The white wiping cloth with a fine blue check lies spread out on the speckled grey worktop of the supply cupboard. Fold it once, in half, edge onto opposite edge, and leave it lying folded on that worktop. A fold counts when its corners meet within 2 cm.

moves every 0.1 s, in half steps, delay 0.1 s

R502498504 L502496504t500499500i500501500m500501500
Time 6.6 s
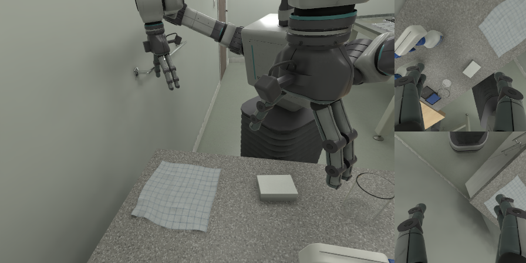C536 R465563415500600500552500414126t500425646i512574647m488574647e473519511 L532554305500600500448500586126t500575645i512426647m488426647e625521320

R504498494500498500500t500506500i500494500m500494500 L490496507500498500500t500494500i500506500m500506500
R508498479500492500500t500512500i500489500m500489500 L471498508500492500500t500488500i500512500m500512500
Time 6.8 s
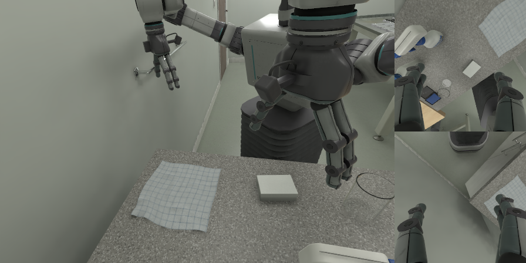C536 R466563415500600500552500415126t500427646i512572647m488572647e473519510 L531554306500600500448500585126t500573646i512428647m488428647e624520320

R512500464500488500500t500511500i500489500m500489500 L453500512500488500500t500489500i500511500m500511500
R518502451500484500500t500509499i500490499m500490499 L437504515500484500500t500490500i500511500m500511500
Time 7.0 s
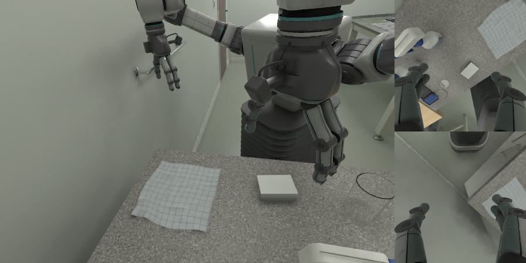C536 R467563411500600501556500417111t500436646i512563647m488563647e472519506 L526554307500600500444500583110t500564646i512437647m488437647e620518320

R523508437498480501500t500507500i500489500m500489500e504500435 L421510520498480501500t500493500i500511500m500511500
R527516427498478501500t500506500i500489500m500489500e507502422 L410518520498478501500t500495500i500511500m500511500
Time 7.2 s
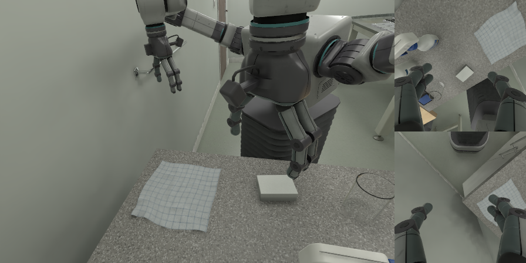C536 R469564403500600500562500422100t500440646i512557647m488557647e473518499 L518556308500600500438500578099t500559646i512443647m488443647e612516322

R529522422500476500500t500506500i500488500m500488500e509510417 L405528522498476501500t500495500i500511500m500511500
R528530424498474501500t500506500i500489500m500489500e508518420 L407540522501474502500t500494500i500511500m500511500
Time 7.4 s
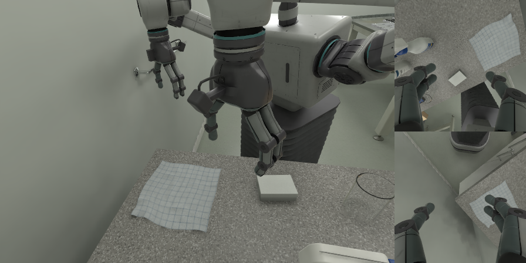C536 R472567394500600501569500428090t500444646i512550647m488550647e474519490 L507559310501600500431501572090t500557646i512450647m488450647e602514324

R528540429498474501500t500507500i500489500m500489500e509524426 L411550522501474502500t500492500i500511500m500511500
R525548432498474501500t500508500i500488500m500488500e510528430 L418558521498474501500t500491500i500511500m500511500
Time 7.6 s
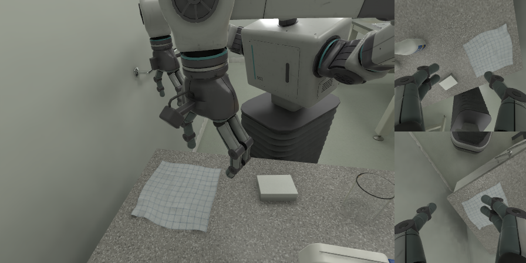C536 R475572386500600501576500435079t500447646i512544647m488544647e475521482 L497565313501600501424500565079t500552646i512456647m488456647e593514326

R523554437498474501500t500509500i500488500m500488500e509534432 L426566520498474501500t500491500i500512500m500512500
R521562443498474501500t500509500i500488500m500488500 L429576518499474503500t500491500i500512500m500512500
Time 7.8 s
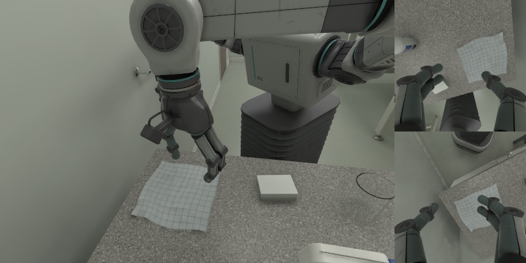C536 R477578378500600501582501443067t500453646i512536647m488536647e476525475 L488572314501600500418501557067t500547646i512463647m488463647e584516328

R519564448497476499500t500509500i500489500m500489500 L437578515499476503500t500492500i500512500m500512500e434530518
R519572454500474500500t500509500i500495500m500495500 L446586515499476503500t500491500i500506500m500506500e434532518
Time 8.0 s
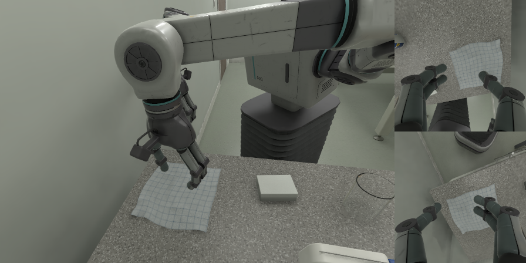C536 R479585372500600500587500451055t500458646i512530647m488530647e477529469 L481581316501600500413500549055t500542646i512470647m488470647e577519330

R516570462498476501500t500512500i500495500m500495500 L454584514498476501500t500489500i500505500m500505500
R511564471498480501500t500512500e509536465 L465576509498478501500t500488500
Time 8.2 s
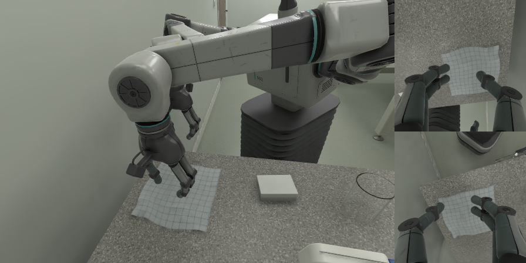C536 R481593368500600501591500459046t500464646i512527647m488527647e478533465 L476591317501600500409501541046t500536646i512473647m488473647e571522332

R510556478498482501500t500504499i500495499m500495499e508532473 L472568510499480503500t500496499i500505499m500505499
R508544483498484501500t500512496i500489497m500489497e507526477 L479554507499484503500t500487496i500511497m500511497
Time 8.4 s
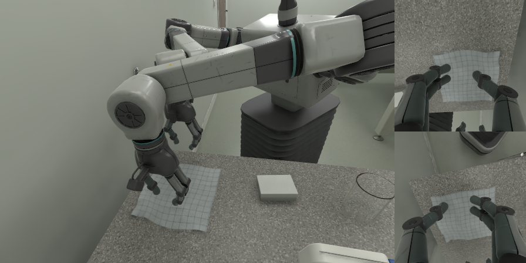C536 R481600365500600500594500466038t500470646i512525647m488525647e479536462 L472599318500600500406500534038t500530646i512475647m488475647e568525333

R507536490498488501500t500503499i500499499m500499499 L487542506500490500500t500497499i500501499m500501499
R504526494498492501500t500510498i500495499m500495499 L491530504500492500500t500498501i500497501m500497501
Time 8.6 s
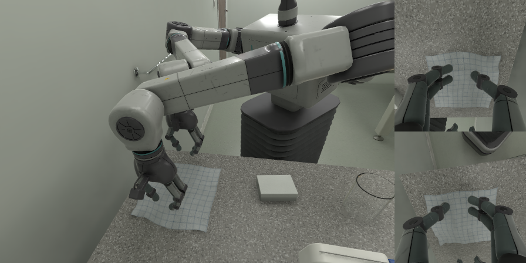C536 R482605363500600500596500471027t500476644i512519645m488519645e479538460 L471605318501600500404501530026t500524644i512481645m488481645e565528333

R501516497500494500500t500498502i500506502m500506502 L493516505
L500506504
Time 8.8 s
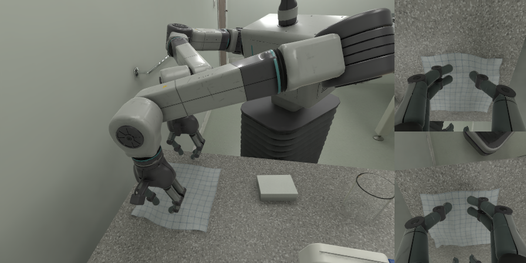C536 R482607362500600500596500473025t500478644i512520646m488520646e479540459 L470607318500600500404500528033t500526646i512477647m488477647e564530333

Ri500505501m500505501
Li500499500m500499500
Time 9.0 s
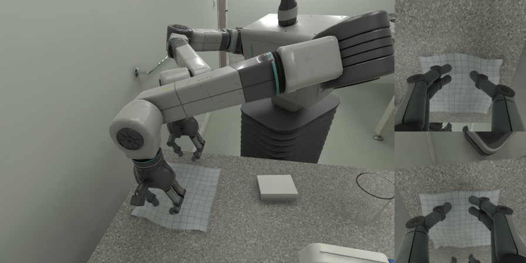C536 R482607362500600500596500473033t500474645i512524647m488524647e479540459 L470607318500600500404500528033t500526646i512476647m488476647e564530333

hold
L501496502500498500500
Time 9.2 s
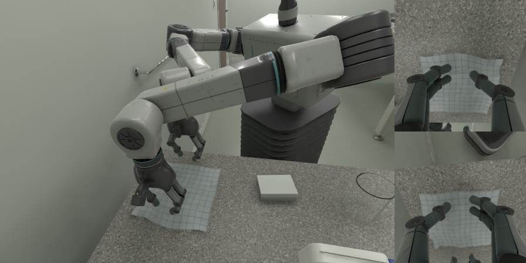C536 R482607362500600500596500473034t500474646i512525647m488525647e479540459 L470607318500600500404500528034t500526646i512475647m488475647e564530333

R502496504
R502494505 L502496504
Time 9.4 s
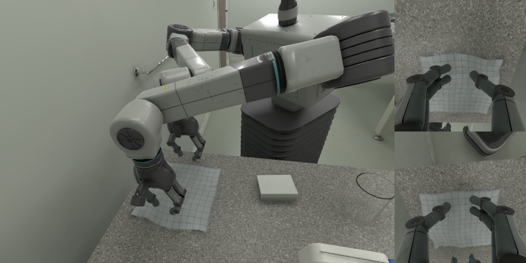C536 R482607362500600500596500473034t500474646i512525647m488525647e479540459 L470607318500600500404500527034t500526646i512475647m488475647e564530333

hold
hold
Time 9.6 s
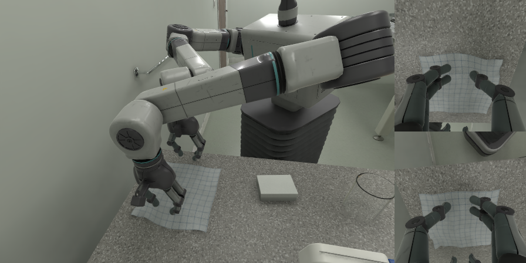C536 R482607363500600500596500473034t500474646i512525647m488525647e479540459 L470607318500600500404500527034t500526646i512475647m488475647e564530333

hold
R500498504
R498508501 L502508504
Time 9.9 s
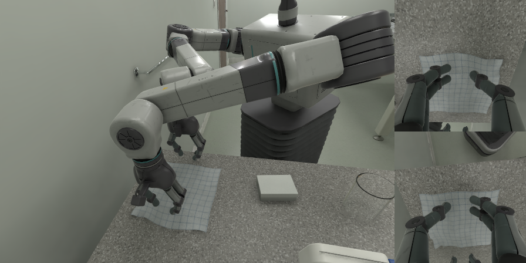C536 R482607363500600500596500473034t500474646i512525647m488525647e479540459 L470607318500600500404500527034t500526646i512475647m488475647e564530333

R493522494 L500524504
R491536491 L500536504
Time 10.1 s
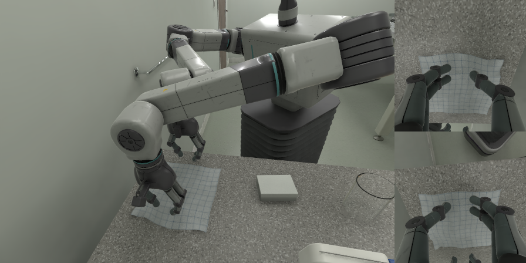C536 R482609362500600500596500473034t500474646i512525647m488525647e479541458 L470610318500600500404500527034t500526646i512475647m488475647e564531333

R492546492 L499542503499498503500
R497544497498498501500 L499542503
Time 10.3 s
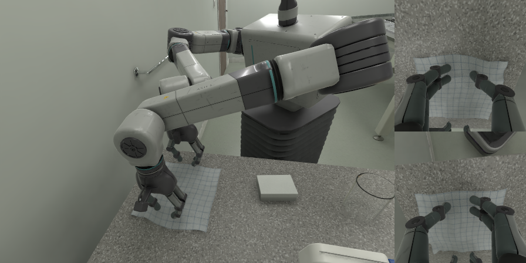C536 R481615361500600501596500473034t500474646i512525647m488525647e480544457 L469615318500600500404500526034t500526646i512475647m488475647e563533333

R498534501 L502532504
R499524503 L502520505
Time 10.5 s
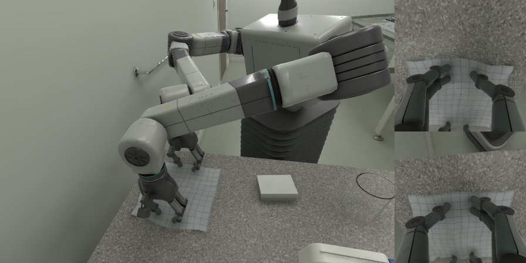C536 R480619360500600500597500474034t500474646i512525647m488525647e480547457 L469619318499600500403500526034t500526646i512475647m488475647e563535332

R499512503 L502512504
L502510504
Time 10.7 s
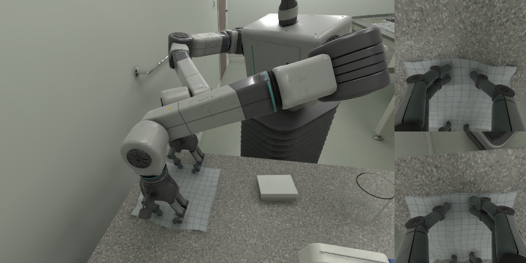C536 R480619360499600499597500474034t500474646i512525646m488525646e480547457 L469619318499600499403499526034t500526646i512476646m488476646e563535332

R499508503 L502508504
hold
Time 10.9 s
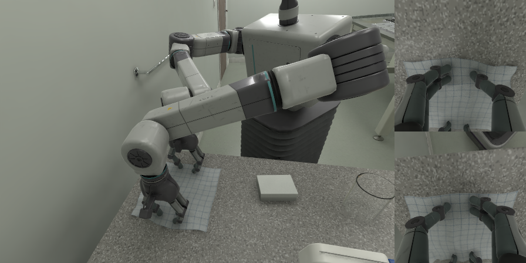C536 R480619360500600499597500474034t500474645i512525646m488525646e480547457 L469619318499600499403499526033t500526646i512476646m488476646e563535332

Li500499501m500498501
Ri500501501 Lt500500499i500499501
hold
Lt500499500
Rt500505500i500496501m500496501 Lt500496500i500504500m500504500
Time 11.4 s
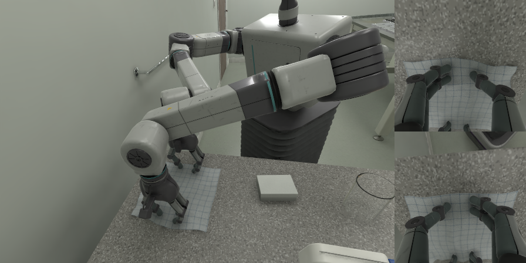C536 R480619360500600499597500474034t500474645i512525646m488525646e480547456 L469619318499600499403500526033t500526645i512476646m488476646e562535332

Rm500496500
Rt500505500m500495500 Lt500496500i500504500
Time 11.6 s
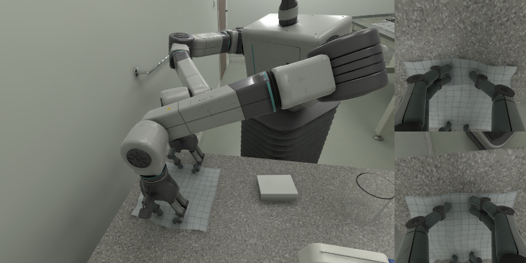C536 R480619360500600499597500474028t500477645i512523646m488523646e480547456 L469619319500600499403500526028t500523645i512478646m488478646e562535332

Rt500505500i500496500m500495500 Lt500496500i500504500m500504500
Rt500505500i500496500 L501506502t500496501i500504501m500503501
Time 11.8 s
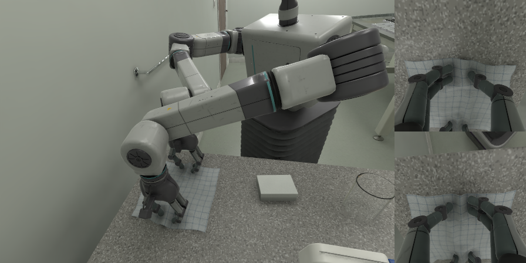C536 R480619360500600499597500474024t500480645i512521646m488520646e480547456 L469619319499600499403500526024t500521645i512480646m488480646e562535332

Rt500504500m500496500 Lt500496501m500503501
Rt500504500i500497500m500496500 Lt500496501i500504501m500503501
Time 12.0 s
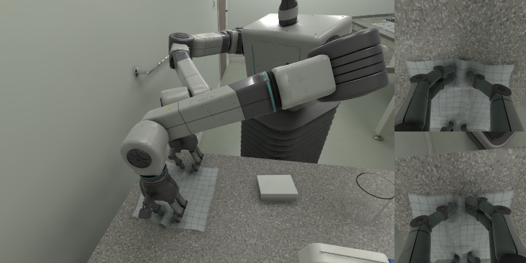C536 R480619360500600499597500474018t500483645i512518646m488518646e480547456 L469619319499600500403499526020t500519646i512482646m488482646e562535332

Rt500504501i500497501m500496501 Lt500495500i500504500m500504500
R502506504i500497501m500496501 Lt500494500i500505500m500504500
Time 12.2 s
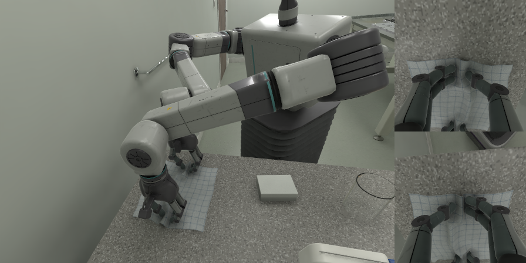C536 R480619360499600499597500474014t500485645i512516646m488515646e480547456 L469619319499600500403499526015t500516646i512485646m488484646e563535332

Rt500504501i500497501m500496501 Lt500494499i500505500m500504500
Rt500505500i500496500m500495500 Lt500495500m500504501
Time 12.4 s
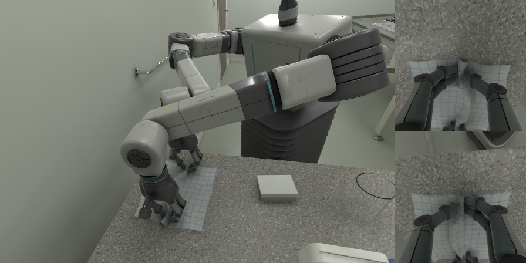C536 R480619360499600499597500474010t500487646i512514646m488513647e480547457 L469619319499600500403499526008t500512645i512488646m488486646e563535332

Rt500505500i500496500m500495500 Lt500495500i500504500m500504500
Rt500505500i500496500m500495500 L502506504i500504501m500504501
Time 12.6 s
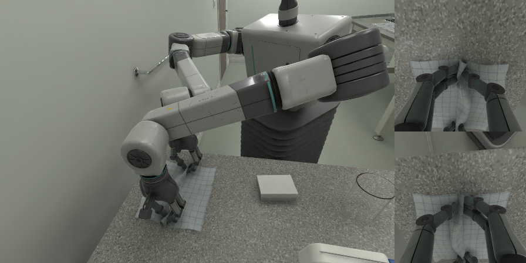C536 R480619360499600499597501474003t500491645i512512646m488509646e480547457 L469619318499600500403499526003t500509645i512490646m488489646e563535332

Rt500504500i500496500m500496500 Lt500496500m500504500
Rt500504500m500496500 Lt500496500i500504500
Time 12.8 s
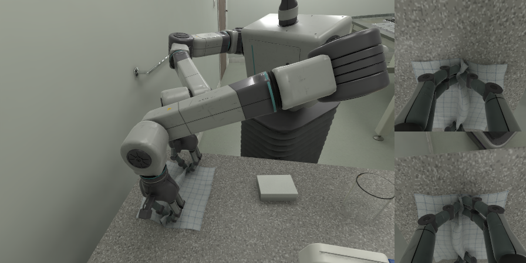C536 R480619360499600499597501474000t500493645i512509646m488507646e480547457 L469619319499600500403499526000t500507645i512493646m488492646e563535332

Rt500504500i500497500m500496500 Lt500496500i500505500m500504500
Rt500499500i500496501m500495500 Lt500495500m500504500
Rt500499500m500499500 Lt500501500i500501500m500504500
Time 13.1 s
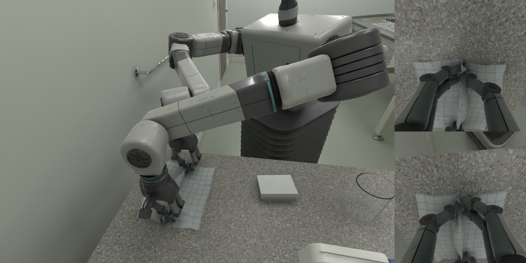C536 R480619360499600499597501474000t500494646i512508646m488506647e480547457 L469619319499600500403499526000t500506646i512494647m488493647e563535332

Ri500495500 Lt500500499m500505500
Ri500495500 Lt500500499i500500499m500506499
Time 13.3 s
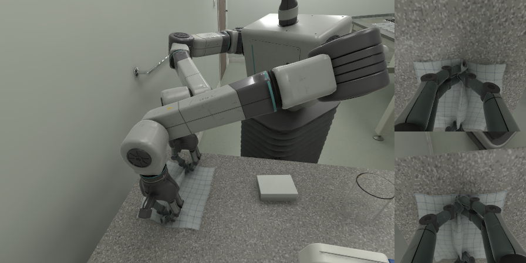C536 R481619360499600499597500474000t500492646i512506647m488505647e480547456 L469619319499600500403499526000t500507646i512494647m488495647e563535332

Rt500507497i500495498m500494498 Lt500493497i500505498m500505498
Rt500518490i500487493m500486493 Lt500481491i500514494m500512494
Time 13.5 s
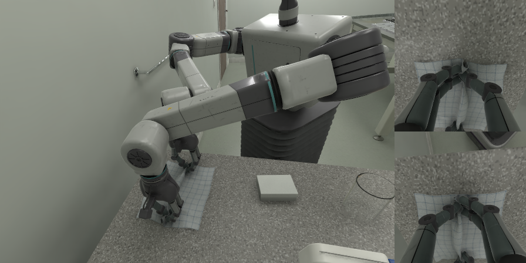C536 R481619360499600499597500474000t500492646i512505647m488505647e480547456 L469619318499600500403499526000t500507646i512494646m488496647e563535332

Rt500528483i500480488m500478488 Lt500472483i500521489m500520489
Rt500529481i500478487m500477487 Lt500470480i500523487m500522487
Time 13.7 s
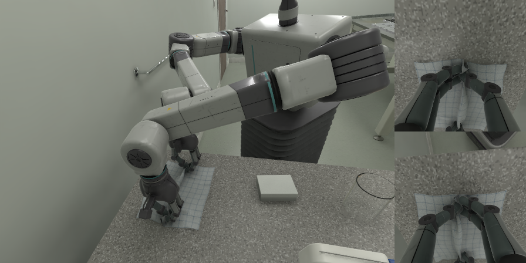C536 R480619360499600499597500474000t500493645i512505646m488504646e480547456 L469619319499600500403499526000t500506645i512495646m488496646e563535332

R500498504501500502500i500478488 L503498503500500500500t500471481
R500482504502500504500 L503482503501500502500
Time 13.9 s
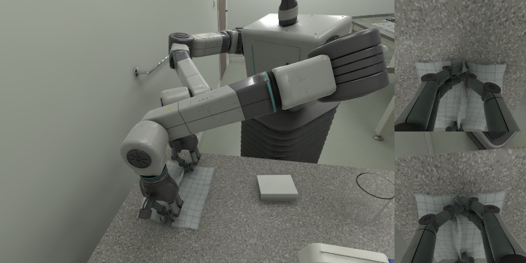C536 R480619360499600500597501474000t500494645i512505646m488504646e480547457 L469619319499600500403499526000t500505645i512496646m488496646e563535332

R499458503502500505500 L501456502502500505500
R500434504501500508500 L500432504502500510500
